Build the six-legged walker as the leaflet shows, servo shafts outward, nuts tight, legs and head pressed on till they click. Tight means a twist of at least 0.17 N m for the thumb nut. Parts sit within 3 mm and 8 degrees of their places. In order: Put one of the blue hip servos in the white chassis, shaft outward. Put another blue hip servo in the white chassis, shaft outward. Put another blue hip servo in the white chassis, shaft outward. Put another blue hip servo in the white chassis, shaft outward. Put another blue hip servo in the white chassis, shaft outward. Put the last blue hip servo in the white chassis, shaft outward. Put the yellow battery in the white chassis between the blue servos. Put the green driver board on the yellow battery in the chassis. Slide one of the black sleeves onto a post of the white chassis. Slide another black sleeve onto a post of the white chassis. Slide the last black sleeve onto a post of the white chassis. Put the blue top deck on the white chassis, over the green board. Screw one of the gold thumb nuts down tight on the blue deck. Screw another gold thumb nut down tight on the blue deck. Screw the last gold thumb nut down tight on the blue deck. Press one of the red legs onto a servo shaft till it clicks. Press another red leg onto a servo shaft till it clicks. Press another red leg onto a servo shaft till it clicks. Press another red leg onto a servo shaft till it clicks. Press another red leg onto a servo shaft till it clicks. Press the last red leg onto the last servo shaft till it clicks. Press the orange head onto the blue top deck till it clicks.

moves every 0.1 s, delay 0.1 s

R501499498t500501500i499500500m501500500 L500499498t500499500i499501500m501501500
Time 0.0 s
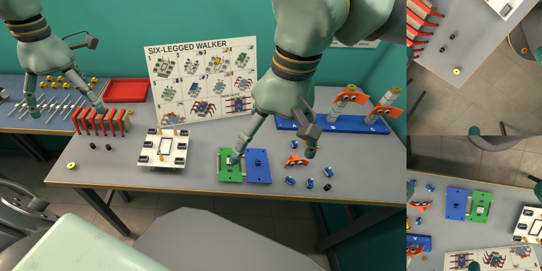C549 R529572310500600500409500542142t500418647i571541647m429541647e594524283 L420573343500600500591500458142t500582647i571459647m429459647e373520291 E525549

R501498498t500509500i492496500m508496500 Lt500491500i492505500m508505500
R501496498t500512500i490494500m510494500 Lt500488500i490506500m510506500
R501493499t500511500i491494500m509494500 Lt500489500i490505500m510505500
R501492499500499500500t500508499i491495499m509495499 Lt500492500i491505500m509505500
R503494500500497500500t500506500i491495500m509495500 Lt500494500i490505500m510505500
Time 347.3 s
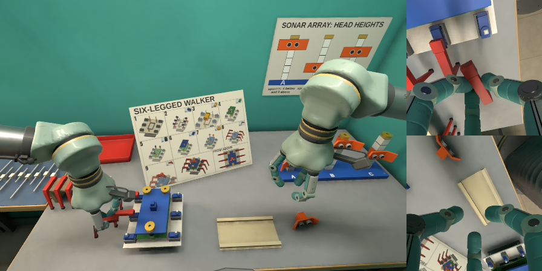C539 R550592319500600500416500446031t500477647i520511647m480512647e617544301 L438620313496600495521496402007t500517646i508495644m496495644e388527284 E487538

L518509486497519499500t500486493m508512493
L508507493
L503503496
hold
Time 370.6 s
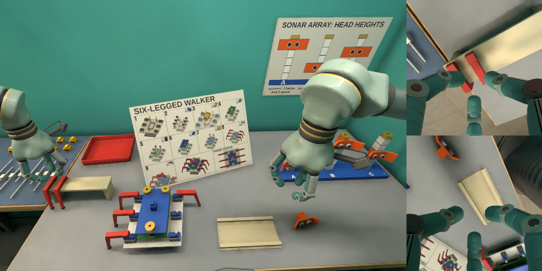C539 R550592319500600500416500446031t500477647i520511647m480512647e617544301 L382615350500600500600500504028t500522647i519489646m481489646e382539281 E487538

hold
hold
hold
L502499499
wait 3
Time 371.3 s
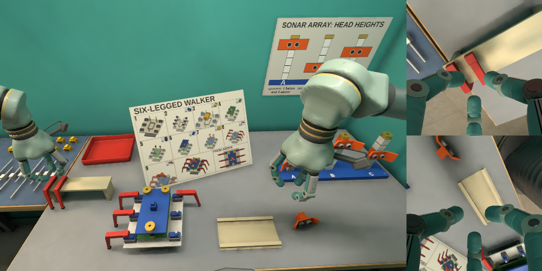C539 R550592319500600500416500446031t500477647i520511647m480512647e617544301 L382615350500600500600500504028t500522647i519489646m481489646e382539282 E487538

hold
L500512499
L500524499
L500532499
L499528499
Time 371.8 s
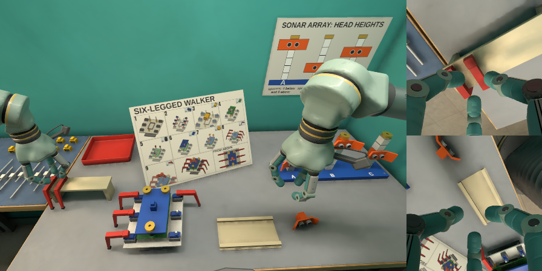C539 R550592319500600500416500446031t500477647i520511647m480512647e617544301 L382621351500600499600500504028t500522647i519489646m481489646e382543283 E487538

L499518499
hold
hold
hold
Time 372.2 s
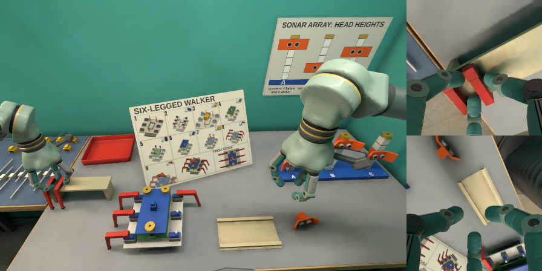C539 R550592319500600500416500446031t500477647i520511647m480512647e617544301 L382626351500600500600500504028t500522647i519489646m481489646e383546283 E487538

Lt500496500i497502500m503502500
Lt500495500i496502500m504502500
Lt500495500m504502500
Lt500495500i496502500m504502500
Lt500500499i496503500m504503500
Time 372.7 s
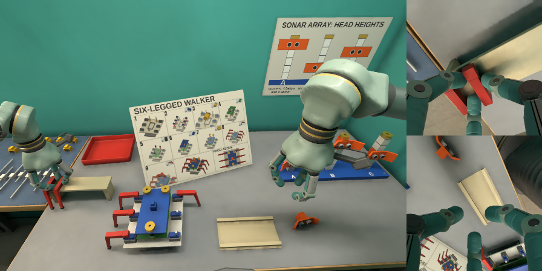C539 R550592319500600500416500446031t500477647i520511647m480512647e617544301 L382626351500600500600500504020t500518647i516491647m484490647e382546283 E487538

Li501500500m504503500
L500499498t500501500i501500500m505503500
Lm505503500
Lm505503500
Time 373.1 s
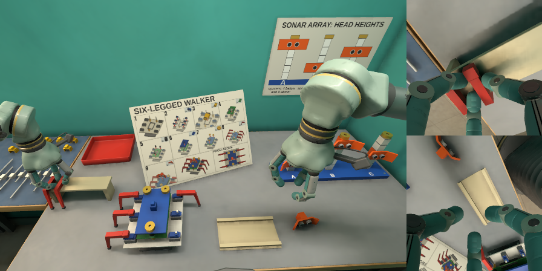C539 R550592319500600500416500446031t500477647i520511647m480512647e617544301 L382626351500600500600500504018t500519647i515491647m488492647e382546283 E487538

Lt500500499m503503499
Lt500495498i495503498m504503497
Lt500494498
L501499497
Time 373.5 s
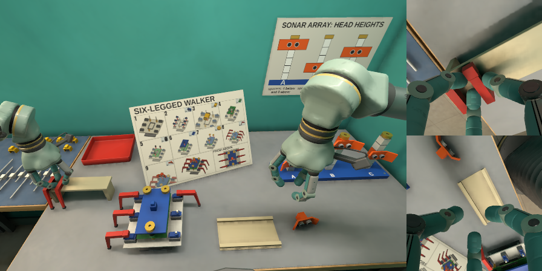C539 R550592319500600500416500446031t500477647i520511647m480512647e617544301 L382626351500600500600500504014t500519647i514492646m491494647e382546283 E487538

L501498489t500496499i498502499
L501498479m502504499
L501498470
L501500467501500500500i498502498m503503498
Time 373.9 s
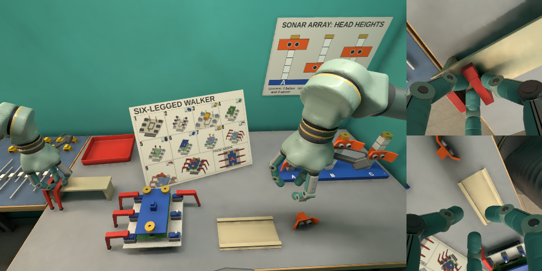C539 R550592319500600500416500446031t500477647i520511647m480512647e617544301 L382626347500600500600500504014t500518647i513492646m491493646e378544279 E487538

L501503473506500500500
L501507482509500500500
L501507491509500500500
hold
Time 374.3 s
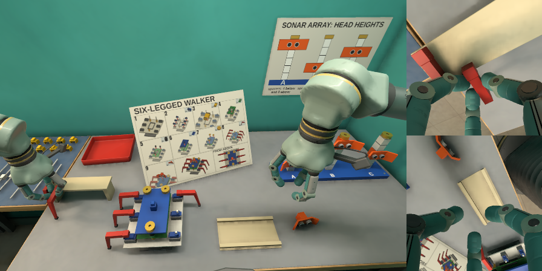C539 R550592319500600500416500446031t500477647i520511647m480512647e617544301 L382627340500600506600500504011t500518647i511493645m494493645e371543270 E487538

hold
hold
hold
Lt500493497i495504498m503506498
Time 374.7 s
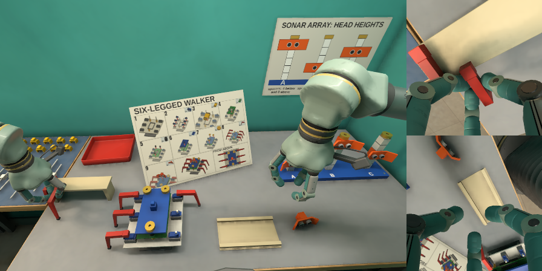C539 R550592319500600500416500446031t500477647i520511647m480512647e617544301 L382628339500600509600500504011t500518647i511493644m494493645e370543269 E487538

L500499499t500489495i490507495m508509494
L500494499t500487493i488508493m511510492
L502485499500499500500t500486493
L509473498500496500500i491507494e503483500
L519463496500492499500m510510493e504476499
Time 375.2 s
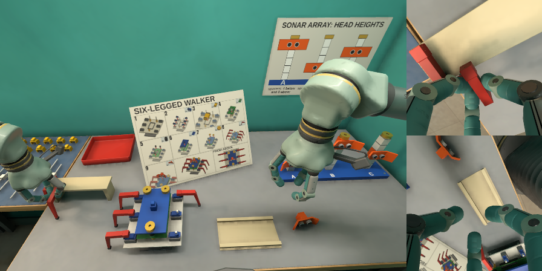C539 R550592319500600500416500446031t500477647i520511647m480512647e617544301 L383626339500600509600500505007t500517646i508494644m496494644e370541268 E487538

L536459493500485498500
L552460491499478497500
L565464489499472497500
L571468489499469496500
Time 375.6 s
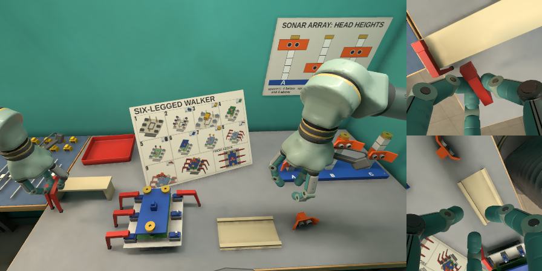C539 R550592319500600500416500446031t500477647i520511647m480512647e617544301 L395614337500600509597498522007t500517646i508494644m496494644e372532269 E487538

L573470488499468496500
L574471488499468496500
L574472487499468496500
L574472487499468496500
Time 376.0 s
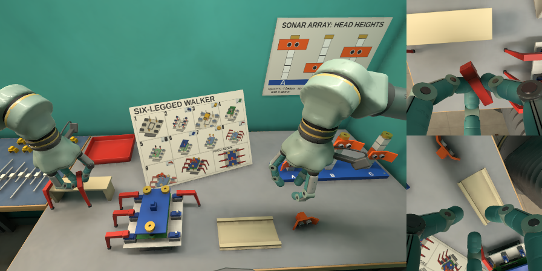C539 R550592319500600500416500446031t500477647i520511647m480512647e617544301 L418604334501600509583494555007t500517646i508494644m496494644e379526274 E487538

L573472487498468496500i491508494m509511492
L573472487498468496500e538482526
L573472488498467496500e541481526
L573472488499467496500
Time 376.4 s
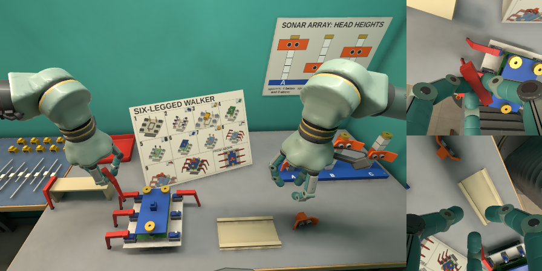C539 R550592319500600500416500446031t500477647i520511647m480512647e617544301 L443595330502600508558493581007t500517646i508494644m496494644e390520282 E487538

L573472487498467496500
L573474487498468496500
L572482487498468496500
L569495488498470496500i492508494m508512493
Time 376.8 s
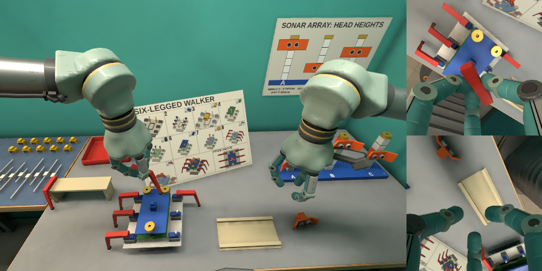C539 R550592319500600500416500446031t500477647i520511647m480512647e617544301 L467587326503600507525493597007t500517646i508494644m496494644e406515290 E487538

L555521490499475497500
L538545493499483498500
L519565496
L507573497500496499500
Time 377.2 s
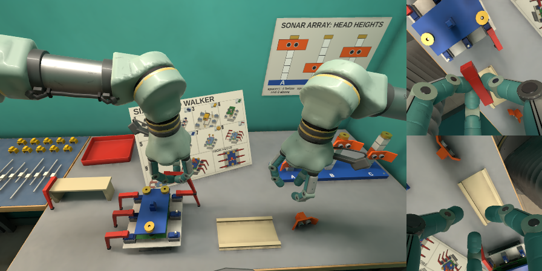C539 R549592319500600500416500446031t500477647i520511647m480512647e616544301 L484594324504600506498494600007t500517646i508495644m496495644e417522298 E487538

L501570498
L500562498
L500546498
L500531498
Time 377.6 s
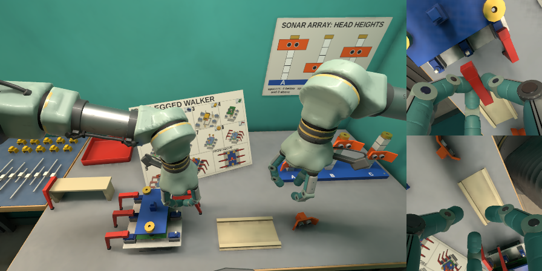C539 R550592319500600500416500446031t500477647i520511647m480512647e617544301 L486617323504600506496494600007t500517647i508495644m496495644e419536302 E487538

L499515498
hold
hold
L499499499
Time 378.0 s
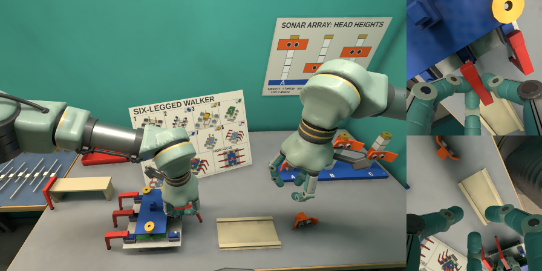C539 R549592319500600500416500446031t500477647i520511647m480512647e616544301 L485623323504600506496494600007t500517647i508495644m496495644e419539303 E487538

hold
Li492508495m507512493
hold
hold
hold
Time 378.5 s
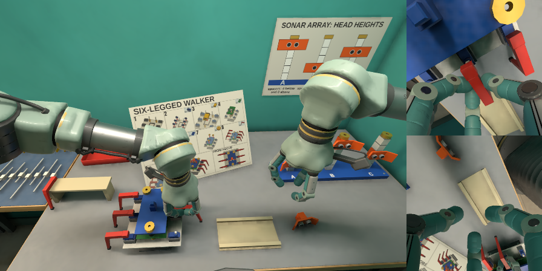C539 R549592319500600500416500446031t500477647i520511647m480512647e617544301 L485623323504600506496494600007t500517647i508495644m496495644e419539303 E487538

hold
L499500498
L499502499501499501500
L500504499501498502500
L500506499502498503500
L500506498501498502500
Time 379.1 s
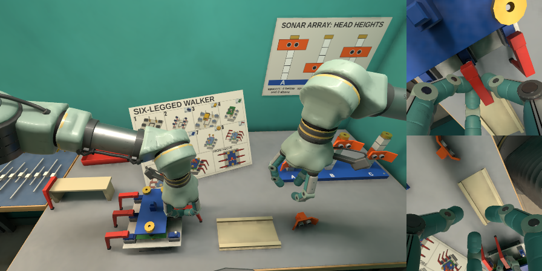C539 R550592319500600500416500446031t500477647i520511647m480512647e617544301 L486624323503600507495493600007t500518647i508495644m495495644e421539303 E487538

L499507498i494508495m507512493
L499506498
L499504499
hold
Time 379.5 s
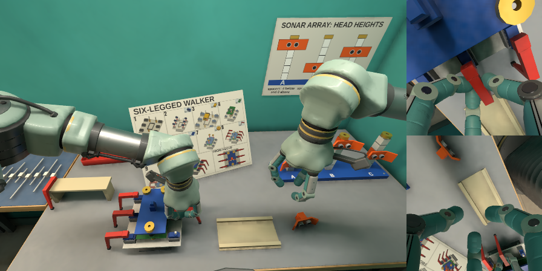C539 R549592319500600500416500446031t500477647i520511647m480512647e616544301 L485627323502600508494492599007t500518647i508495644m495495644e421541304 E487538

hold
Lt500489495i495506497m506507496
Lt500496499i498502499m502503499
Lt500501500i501500500m499500500
Lt500502500i502499500m498499500
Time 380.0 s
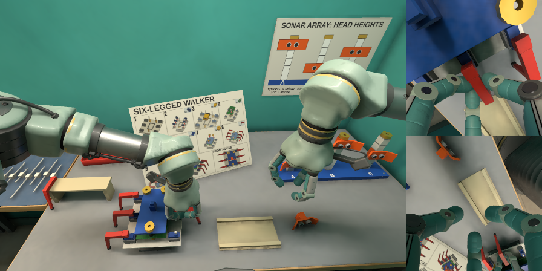C539 R549592319500600500416500446031t500477647i520511647m480512647e616544301 L486627323502600508494492599009t500519647i509495644m495495645e421541304 E487538

Lt500503500i503499500m497499500
Lt500503499i504498500m496498500
Lt500503499
Lt500501500i503498501m495498501
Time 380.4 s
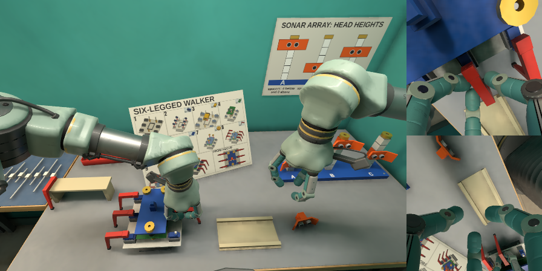C539 R549592319500600500416500446031t500477647i520511647m480512647e616544301 L485627323502600508494492599016t500523647i512493644m492493644e421541304 E487538

L500498498t500498500i504498501m492497501
L500492498t500498500i504498502m492497502
L500486499i504498502
L499481499
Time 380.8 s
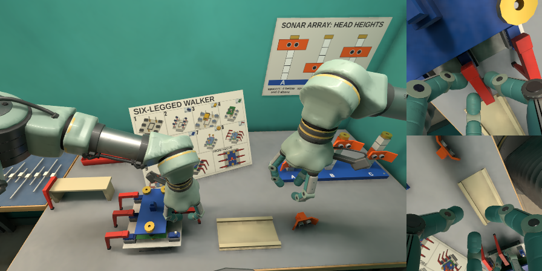C539 R549592319500600500416500446031t500477647i520511647m480512647e616544301 L486625323502600508494492600024t500521647i516491646m484490646e421540303 E487538

L499481499i502499501
L499486498m499500500
hold
Lm499500500
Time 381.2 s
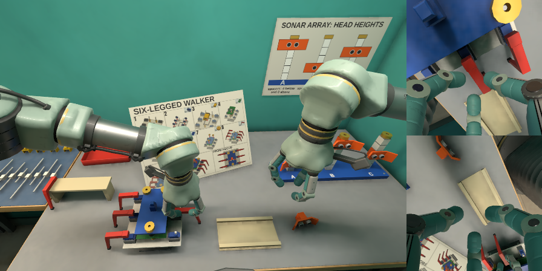C539 R549592319500600500416500446031t500477647i520511647m480512647e617544301 L486621323502600508494492599026t500521646i518490647m483490646e421537303 E487538

hold
hold
L496499500499493500500t500495500i496502500m504502500
L494499501498486499500
L491500502497480499500t500495500i496502500m504502500
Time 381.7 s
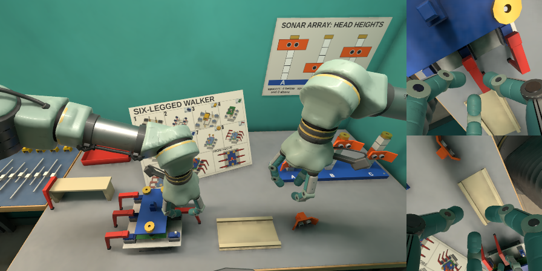C539 R549592319500600500416500446031t500477647i520511647m480512647e616544301 L485621323501600507488493599020t500518647i516491647m484491646e420537303 E487538

L490500502496478499500t500495500i495503500m504503500
L490500502496477500500t500495500m504503500e496502499
L490500501496477500500t500495500i495503500m504503500e498504500
L491500501497478501500t500495500i495503500m504502500e498503500
